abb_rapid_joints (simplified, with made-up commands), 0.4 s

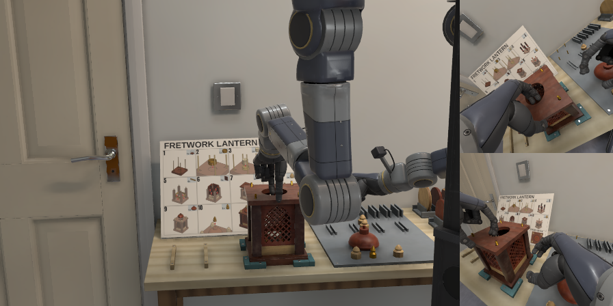R joints -22 -36 -1 103 -57 -7 108, 351 -82 138, 39 58 -71, 91 -37 20, 38, tips 15 20 124, 23 73 126, 6 73 126, -10 40 66, -22 39 60. L joints -4 -1 -13 107 10 -70 -14, 419 58 181, 0 -2 -100, -86 51 -1, 45, tips 16 -16 125, 24 -76 126, 6 -76 126, -10 -43 56, -22 -42 51. Torso joints 771. Base. Camera -662 887 581, 82 -53 -21, -54 -84 -3
T_ROB_R: MoveAbsJ [-21.6,-35.8,-0.8,102.9,-56.6,-7.0,107.8], v10, fine, tool0;
T_ROB_R: g_MoveTo 38.3;
T_ROB_R: Set_thumb [14.6,20.1,124.3];
T_ROB_R: Set_index [23.5,73.4,125.7];
T_ROB_R: Set_middle [6.5,73.4,125.6];
T_ROB_R: Set_ring [-10.1,40.3,66.3];
T_ROB_R: Set_little [-21.5,38.8,59.9];
T_ROB_L: MoveAbsJ [-3.7,-0.6,-13.2,106.7,9.9,-69.6,-14.1], v10, fine, tool0;
T_ROB_L: g_MoveTo 44.7;
T_ROB_L: Set_thumb [15.6,-16.0,124.8];
T_ROB_L: Set_index [24.2,-75.6,125.8];
T_ROB_L: Set_middle [5.8,-75.9,125.6];
T_ROB_L: Set_ring [-10.0,-43.1,56.1];
T_ROB_L: Set_little [-22.2,-41.9,50.8];
Set_torso [770.5];
Set_base [0.0,0.0,0.0];

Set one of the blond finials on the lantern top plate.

T_ROB_R: MoveAbsJ [-44.3,-35.1,5.9,107.5,-40.9,-31.0,92.4], v300, fine, tool0;
T_ROB_R: g_MoveTo 38.4;
T_ROB_R: Set_thumb [14.7,19.9,124.3];
T_ROB_R: Set_index [23.5,73.4,125.6];
T_ROB_R: Set_middle [6.4,73.5,125.6];
T_ROB_R: Set_little [-21.3,38.7,59.9];
T_ROB_L: MoveAbsJ [2.1,3.9,-7.6,105.1,25.7,-76.6,-21.8], v80, fine, tool0;
T_ROB_L: g_MoveTo 52.0;
T_ROB_L: Set_thumb [15.6,-12.4,124.7];
T_ROB_L: Set_index [24.2,-80.1,125.7];
T_ROB_L: Set_middle [5.8,-79.9,125.6];
T_ROB_L: Set_ring [-10.0,-40.2,63.6];
T_ROB_L: Set_little [-21.3,-40.3,55.8];
Set_base [-0.1,0.0,0.0];
